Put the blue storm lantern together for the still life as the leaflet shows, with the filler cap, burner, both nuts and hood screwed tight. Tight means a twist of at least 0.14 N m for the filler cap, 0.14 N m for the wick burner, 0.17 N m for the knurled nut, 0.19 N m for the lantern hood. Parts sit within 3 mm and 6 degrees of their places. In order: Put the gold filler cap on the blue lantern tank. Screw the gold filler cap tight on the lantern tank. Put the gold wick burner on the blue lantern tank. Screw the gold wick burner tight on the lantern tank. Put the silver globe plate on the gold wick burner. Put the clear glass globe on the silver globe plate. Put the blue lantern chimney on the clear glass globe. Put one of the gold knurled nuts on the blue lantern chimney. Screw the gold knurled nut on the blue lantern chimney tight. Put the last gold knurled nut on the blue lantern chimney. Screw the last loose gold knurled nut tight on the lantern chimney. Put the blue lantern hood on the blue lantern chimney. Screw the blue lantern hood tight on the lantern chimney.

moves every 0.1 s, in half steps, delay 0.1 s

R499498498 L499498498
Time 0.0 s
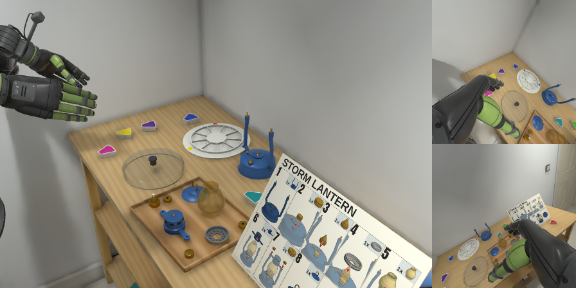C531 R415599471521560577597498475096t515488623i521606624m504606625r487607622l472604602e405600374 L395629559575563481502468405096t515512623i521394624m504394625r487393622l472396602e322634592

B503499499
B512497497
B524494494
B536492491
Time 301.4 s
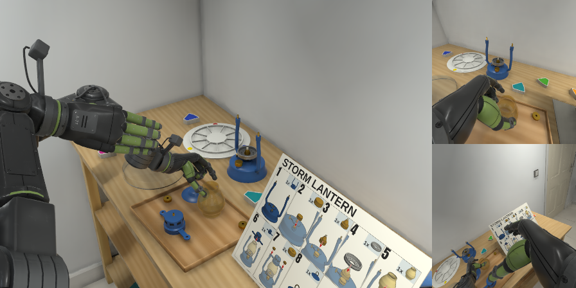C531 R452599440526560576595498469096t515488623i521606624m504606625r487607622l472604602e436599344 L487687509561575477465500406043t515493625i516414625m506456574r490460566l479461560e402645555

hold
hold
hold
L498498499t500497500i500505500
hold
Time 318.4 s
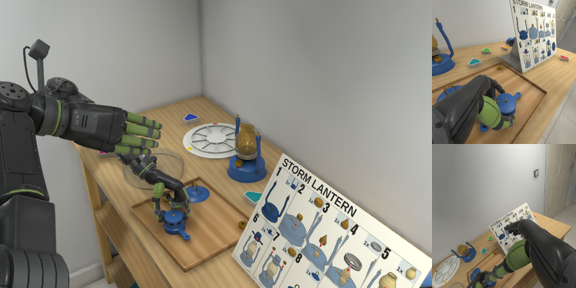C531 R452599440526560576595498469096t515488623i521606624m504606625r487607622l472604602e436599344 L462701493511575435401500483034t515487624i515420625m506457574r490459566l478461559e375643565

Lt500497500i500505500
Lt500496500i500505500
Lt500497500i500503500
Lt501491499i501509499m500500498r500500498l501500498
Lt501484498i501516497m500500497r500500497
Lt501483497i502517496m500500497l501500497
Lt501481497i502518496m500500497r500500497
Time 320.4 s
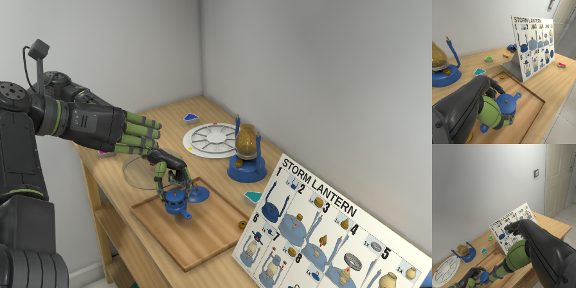C531 R452599440526560576595498469096t515488623i521606624m504606625r487607622l472604602e436599344 L468684500510575435401500485030t515485624i515424625m506455563r490458556l478459551e376637565

L583436519500506500500
L582434521500506500500e565488484
L579434524501506498500
L572438523501506498500
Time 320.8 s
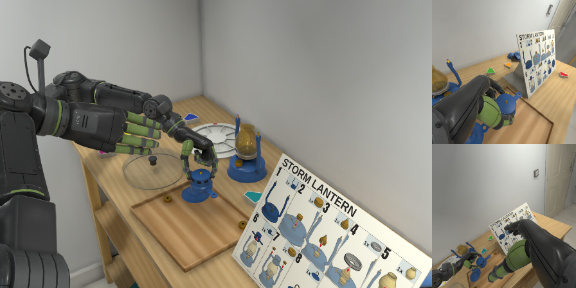C531 R452600440526560576595498469096t515488623i521606624m504606625r487607622l472604602e436599344 L485672504507575434401499489030t515485624i515424625m506455563r490458556l478459551e386636563

L567444519500504500500
L560450516500504500500
L554454513501504498500
L548458511501504498500
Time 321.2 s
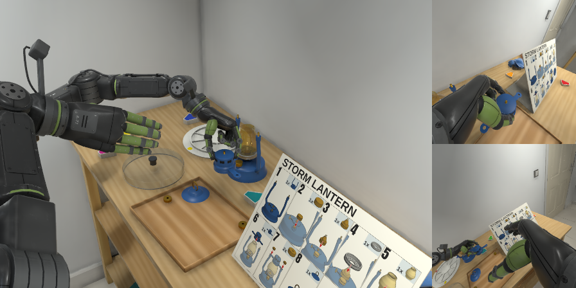C531 R452599440526560576595498469096t515488623i521606624m504606625r487607622l472604602e436599344 L500661509504575434400499494030t515485624i515424625m506455563r490458556l478459551e400635557

L542464512
L537468512500502500500
L532472511
L528476507
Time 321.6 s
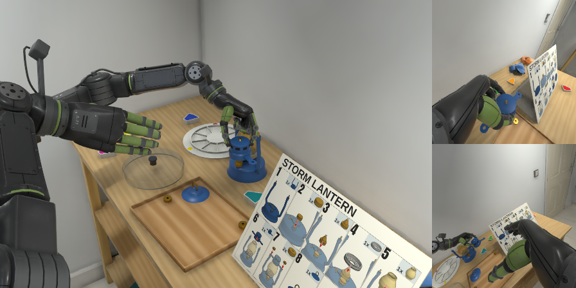C531 R452599440526560576595498469096t515488623i521606624m504606625r487607622l472604602e436599344 L510653512502575434400500497030t515485624i515424625m506455563r490458556l478459551e410632551

L520480504501502498500
L509486502
hold
hold
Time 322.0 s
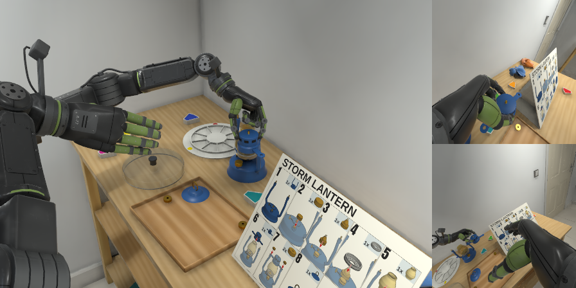C531 R452599440526560576595498469096t515488623i521606624m504606625r487607622l472604602e436599344 L515649513501575434400500498030t515485624i515424625m506455563r490458556l478459551e415631546

Lt503481497r500499500
hold
B501506500
B502517499
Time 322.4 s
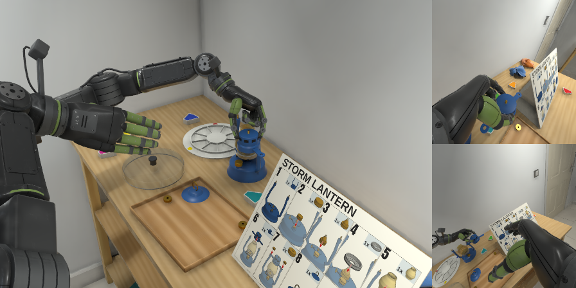C531 R452599440526560576595498469096t515488623i521606624m504606625r487607622l472604602e436599344 L514649514501575434400500498030t515485624i515424625m506455563r490458556l478459551e415631546

B502529497
B503540496
L497500510 B504549496
B505553496
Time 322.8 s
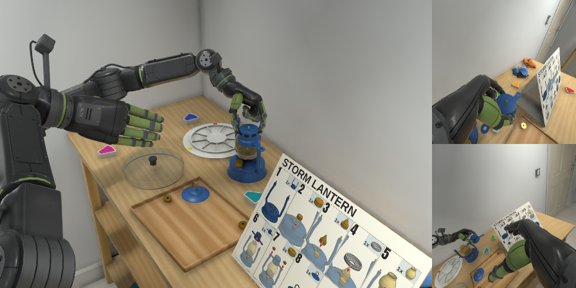C531 R452599449527559576595498468096t515488623i521606624m504606625r487607622l472604602e436598355 L515649523501575434400500499030t516485624i515424625m506455563r490457556l478459551e416631557

B505555496
B505555496
B505551496
B504545496
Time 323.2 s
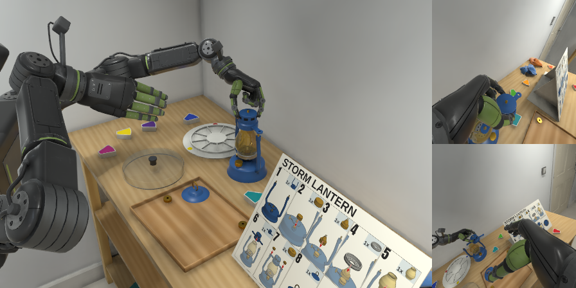C531 R452599474528560575594498467096t515488623i521606624m504606625r487607622l472604602e434599377 L516649546500575434400500500030t516485624i515424625m506455563r490457556l478459551e417631580

B503536497
B502525498
Lt500481497 B502513499
hold
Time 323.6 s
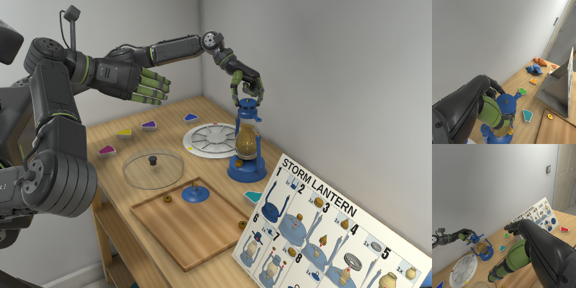C531 R452599490528560575594498466096t515488623i521606624m504606625r487607622l472604602e433599392 L517650562500575434400500501030t516485624i515424625m506455563r490457556l478459551e419630596

hold
hold
hold
hold
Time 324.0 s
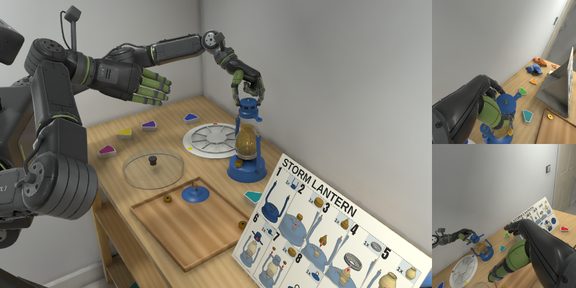C531 R453599488528560575594498466096t515488623i521606624m504606625r487607622l472604602e434599393 L517649560499575434400500501030t514484624i515424625m506455563r490457556l478459551e419630597

hold
hold
hold
L501508496
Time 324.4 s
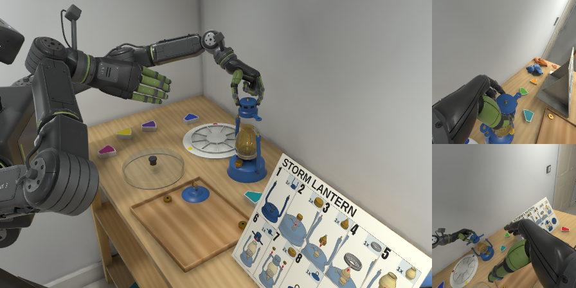C531 R452599490528560575594498466096t515488623i521606624m504606625r487607622l472604602e434599394 L517649562500575434400500501030t514484624i515424625m506455563r490457556l478459551e419631597

L502520497
L501526498
L501520498
L500512497
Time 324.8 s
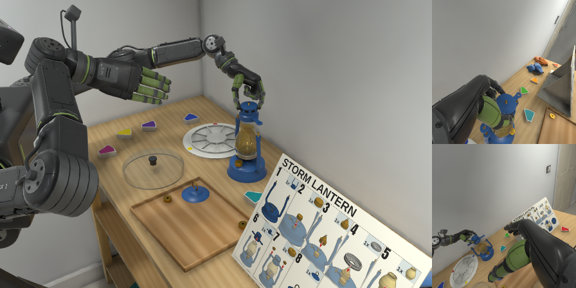C531 R452599490528560575594498466096t515488623i521606624m504606625r487607622l472604602e434599394 L518653562499575434400500501030t514484624i515424625m506455563r490457556l478459551e419633597

hold
Lt503481497
hold
hold
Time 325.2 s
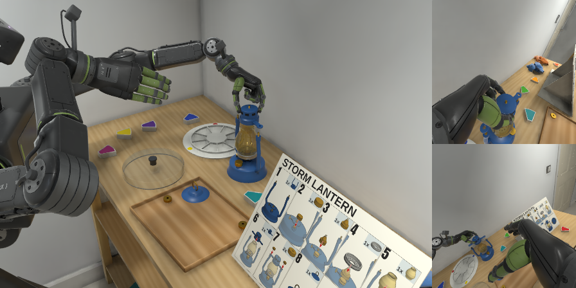C531 R452599490528560575594498466096t515488623i521606624m504606625r487607622l472604602e434599394 L518655561500575434400500501030t515485624i515424625m506455563r490457556l478459551e419634597

L494504498
L492510497
L492512497500498500500
L494510498
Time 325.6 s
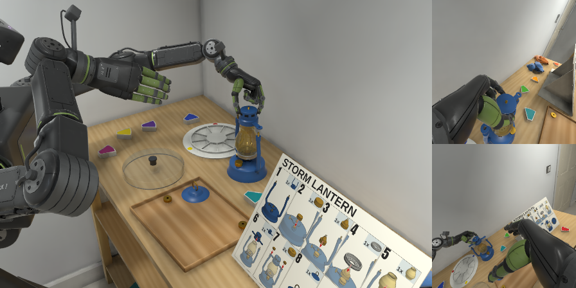C531 R452599490528560575594498466096t515488623i521606624m504606625r487607622l472604602e434599394 L517657561500575434400500501030t516485624i515424625m506455563r490457556l478459551e418635598

hold
hold
hold
hold
hold
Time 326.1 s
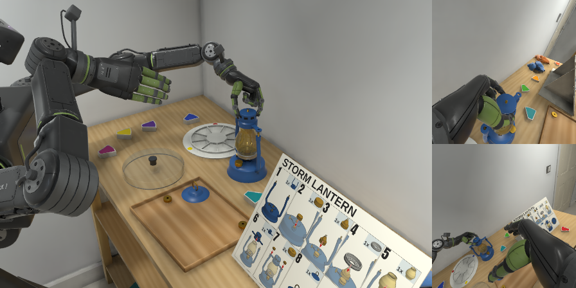C531 R452599490528560575594498466096t515488623i521606624m504606625r487607622l472604602e434599394 L517658561500575434400500500030t516485624i515424625m506455563r490457556l478459551e418635598

L498498499
L498500499
L500502497
L500504497
L497504498
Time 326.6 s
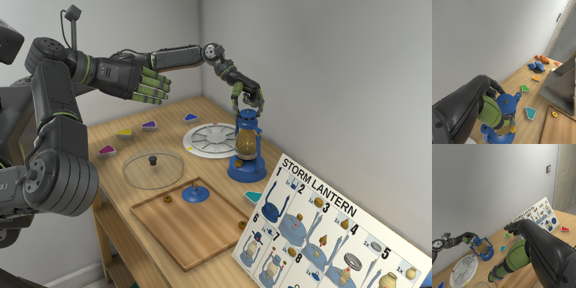C531 R452599490528560575594498466096t515488623i521606624m504606625r487607622l472604602e434599394 L517659561500575434400500500030t516485624i515424625m506455563r490457556l478459551e418635598

L497504498t501481497i502517497
L497504498
L497504498
L497504498
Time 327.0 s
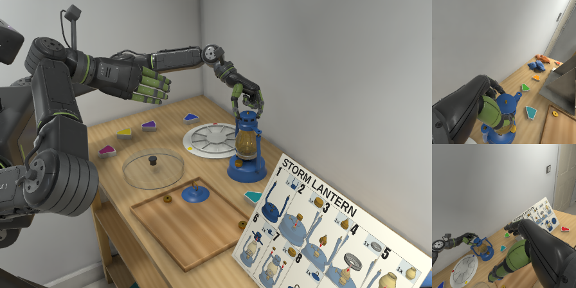C531 R452599490528560575594498466096t515488623i521606624m504606625r487607622l472604602e434599394 L517661561500575434400500500030t515484624i516424625m506455563r490457556l478459551e418636598

L498504499
L500504497
L500506497
L498496499
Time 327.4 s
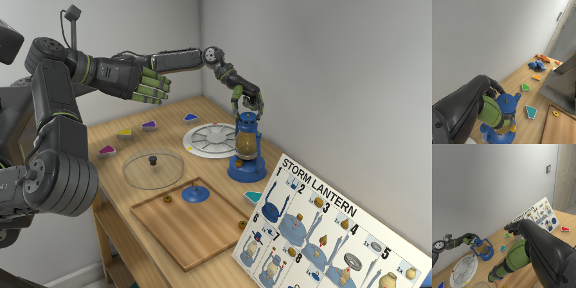C531 R452599490528560575594498466096t515488623i521606624m504606625r487607622l472604602e434599394 L517662561500575434400500500030t517484624i516424625m506455563r490457556l478459551e418637598

hold
hold
hold
hold
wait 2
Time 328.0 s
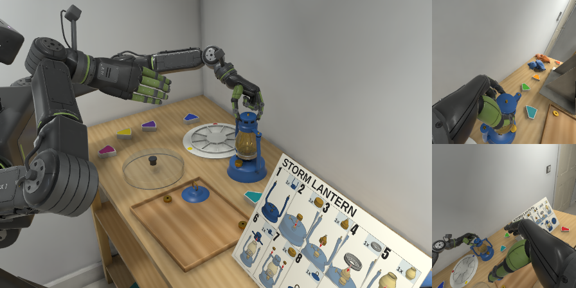C531 R452599490528560575594498466096t515488623i521606624m504606625r487607622l472604602e434599394 L517662561500575434400500500030t516484624i516424625m506455563r490457556l478459551e418637598

L498498499t499482497i501518497
L500500497
L498500499
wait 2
L497502500
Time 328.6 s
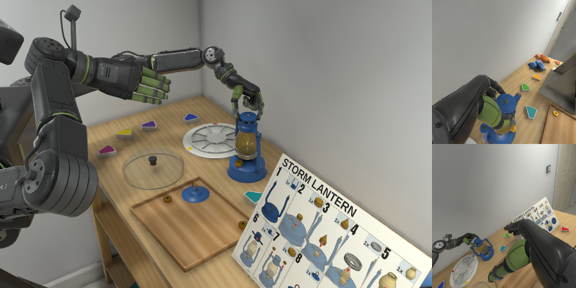C531 R452599489528560575594498466096t515488623i521606624m504606625r487607622l472604602e434599394 L517662561500575434400500500030t516484624i515424626m506455563r490457556l478459551e418637598

hold
L497500498
hold
L500500497
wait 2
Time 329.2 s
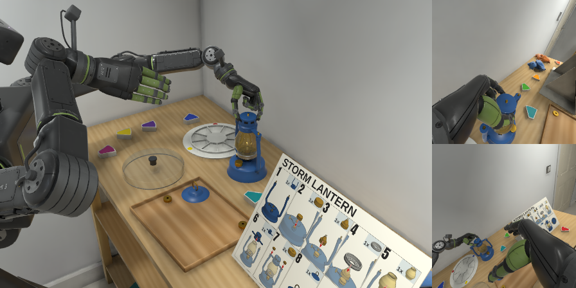C531 R452599490528560575594498466096t515488623i521606624m504606625r487607622l472604602e434599394 L517662561500575434400500500030t516484624i515424626m506455563r490457556l478459551e418637598

hold
L500500500
hold
L498500499
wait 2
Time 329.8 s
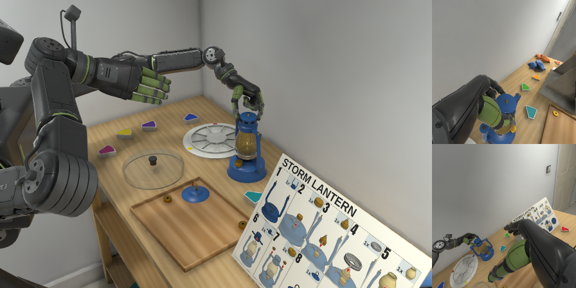C531 R452599490528560575594498466096t515488623i521606624m504606625r487607622l472604602e434599394 L517662561500575434400500500030t516484624i515424626m506455563r490457556l478459551e418637598

L497500500t498482496
hold
L497498500
L496498502
hold
L496500502
hold
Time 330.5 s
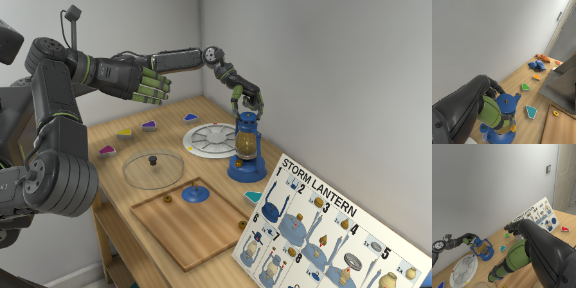C531 R452599489528560575594498466096t515488623i521606624m504606625r487607622l472604602e434599394 L517662561500575434400500500029t515484624i515424626m506455563r490457556l478459551e418637598

L499498502
L500498503
hold
hold
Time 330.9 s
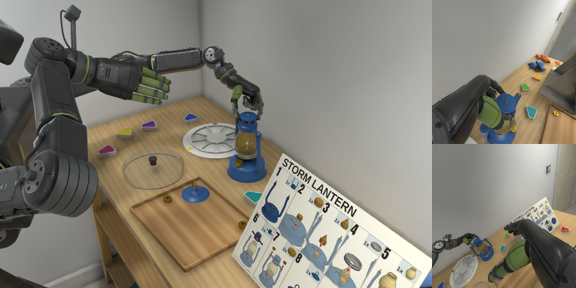C531 R452599489528560575594498466096t515488623i521606624m504606625r487607622l472604602e434599394 L517662562500575434400500500029t515484624i515424626m506455563r490457556l478459551e418637598

L497500500
L496500499
L496498499
L496498499
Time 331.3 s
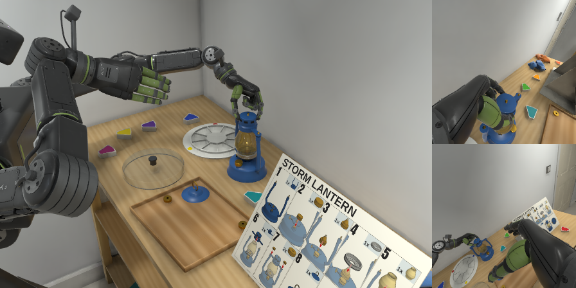C531 R452599489528560575594498466096t515488623i521606624m504606625r487607622l472604602e434599394 L517662562500575434400500500029t515484624i515424626m506455563r490457556l478459551e418637598

L496500499
L496500499
L497498500
hold
L498498499
L500498497
hold
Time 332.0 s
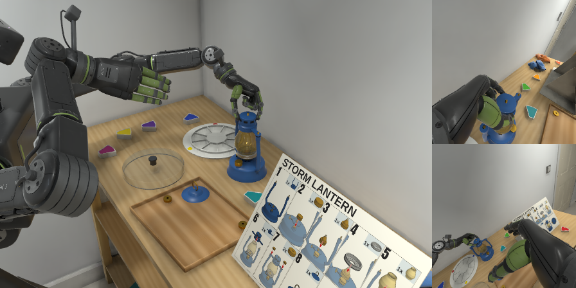C531 R452599489528560575594498466096t515488623i521606624m504606625r487607622l472604602e434599394 L517662562500575434400500500029t515484624i515424626m506455563r490457556l478459551e417637598

L500500497
L500498497
hold
hold
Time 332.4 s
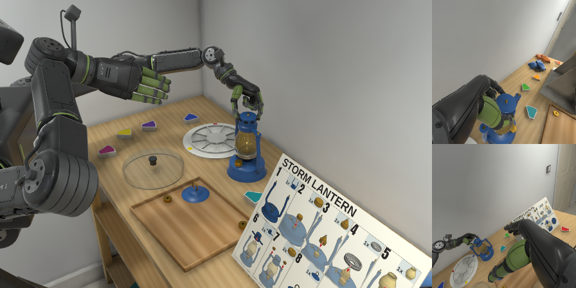C531 R452599490528560575594498466096t515488623i521606624m504606625r487607622l472604602e434599394 L517662562500575434400500500029t515484624i515424626m506455563r490457556l478459551e418637598

Lt498487499i502513498
Lt500496500i501504500
Lt500501500i500499500
Lt500503500i499496500
Lt500505500i500494500m500500501
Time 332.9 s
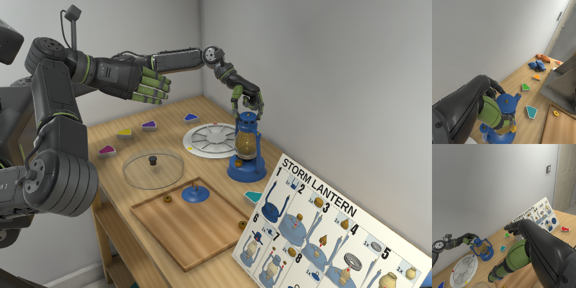C531 R452599490528560575594498466096t515488623i521606624m504606625r487607622l472604602e434599394 L517662562500575434400500500031t515485624i515423626m506455563r490457556l478459551e418637598

Lt500512500i500488500m500501505r500502504l501502503
Lt500508500i500491500m500502507r500501504l501502505
Lt500504500i500496499m500501507r500500505l500501504
L498494499m500500506r500501505l500500502
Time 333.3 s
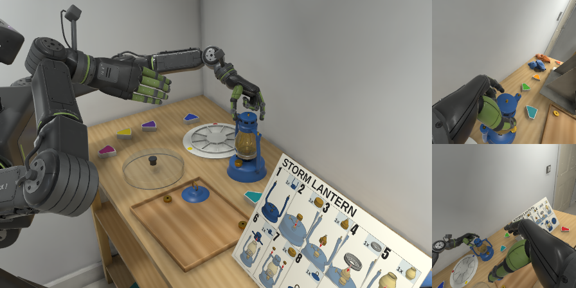C531 R452599490528560575594498466096t515488623i521606624m504606625r487607622l472604602e434599394 L517662562500575434400500500046t515495624i515411626m506457569r490459560l479461555e418637598

L497482508r500501505l500500502
L495474516500498500500r500501503
L491484521500494500500r500500502l500500502
L486504522500488500500
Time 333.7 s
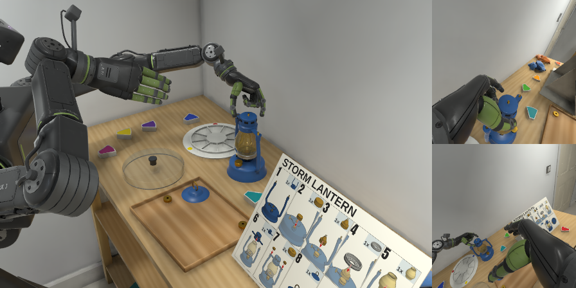C531 R452599490528560575594498466096t515488623i521606624m504606625r487607622l472604602e434599394 L517659564500575434400500499046t515495624i515412625m506457574r490460565l478461557e418636598

L483524522500482500500l501500502
L480534522500480500500m500500501
L479538524500478500500
L476544527500476500500l500500501
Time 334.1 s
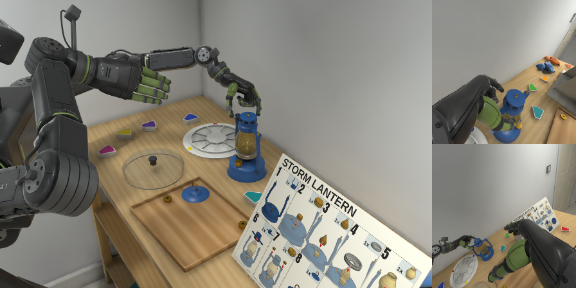C531 R452599490528560575594498466096t515488623i521606624m504606625r487607622l472604602e434599394 L514663569508575434401500488046t515495624i515412625m506457574r490460566l479461559e411638604

L478540526500476500500
L478536521500478500500
L481532518500480500500
L483530515500484500500
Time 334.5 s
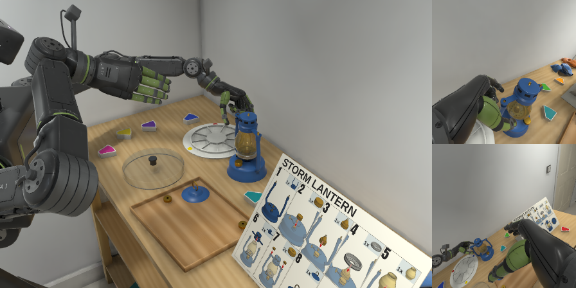C531 R452599490528560575594498466096t515488623i521606624m504606625r487607622l472604602e434599394 L510674575521575437405500468046t515495624i515412625m506457575r490460566l479461560e400640610

L486524515500486500500
L487520513502488501500e484494508
L490514510502490501500
L491508508501492498500
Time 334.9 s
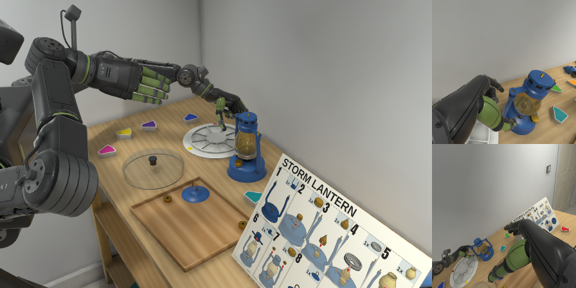C531 R452599490528560575594498466096t515488623i521606624m504606625r487607622l472604602e434599394 L508679579526575439409500460046t515495624i515412625m506457575r490460566l479461560e397640612

L495504504
L497500500500498500500
hold
hold
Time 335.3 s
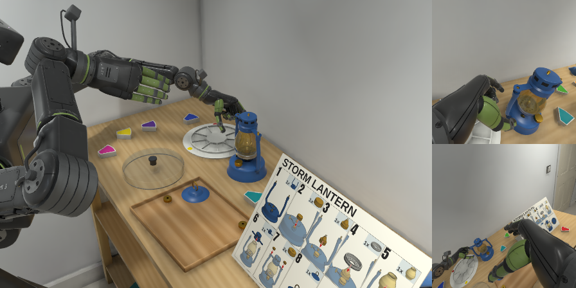C531 R452599490528560575594498466096t515488623i521606624m504606625r487607622l472604602e434599394 L507681580529575441410500456046t515495624i515412625m506457575r490460566l479461560e396639612

L505504484t500493500i500508500
L512510474t500488500i500513500
L513514470t500489500i500512500
L511510473t500496500i500505500
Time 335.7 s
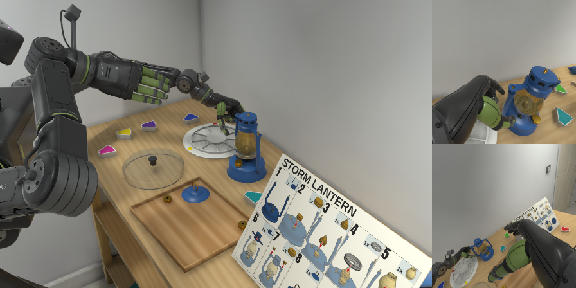C531 R452599490528560575594498466096t515488623i521606624m504606625r487607622l472604602e434599394 L509682577529575441410500456033t515487624i515422625m506457575r490460566l479461560e398640611

L507506478t500498500i500502500
L504500485t500498500i500501500
L504498488t500497500
L504498488t500496500i500505500m500500499
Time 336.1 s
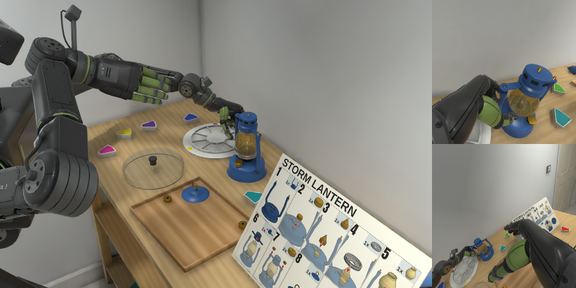C531 R452599490528560575594498466096t515488623i521606624m504606625r487607622l472604602e434599394 L511684573529575441410500456027t515483624i515425625m506457574r490460566l479461560e400641610

L503496487t500490499i501511499m500500498r500500497l500500498
L501496486t501485497i502516497m500500497l501500497
L501496486t500502500i500496500m500500502r500500501l501500500
L501496486r500500502l500500502
